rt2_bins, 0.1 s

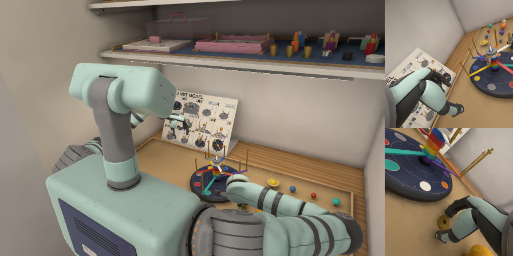R 426 -112 21, 0 1 -100, 100 3 0, 42, tips 12 12 105, 20 67 105, 5 67 105. L 531 236 196, -9 -15 -98, -87 50 0, 32, tips 13 -9 105, 13 -69 105, 5 -36 63. Base. Camera -220 -345 737, 72 50 -48, 54 -84 -6

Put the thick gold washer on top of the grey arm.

0 128 128 128 128 128 128 124 128 128 128 128 127 128 128 126 128 128 128 128 128 128 128 155 128 128 128 128 128 128 128 128 128 128 128 128
